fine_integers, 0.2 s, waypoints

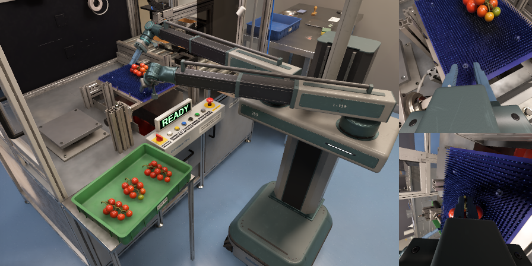R 163 -1010 242, 77 4 -63, -62 -11 -77, 4. L 295 -754 228, -28 -66 -69, -92 39 -1, 32. Camera 1085 240 935, -61 -49 -62, -63 77 0
16311,-100954,24238,-18059,15756,-8139,397,29539,-75379,22828,13304,-20155,5727,3180

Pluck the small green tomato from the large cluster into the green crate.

16143,-100932,24247,-17941,15941,-8204,562,29538,-75376,22865,13316,-20171,5717,3180
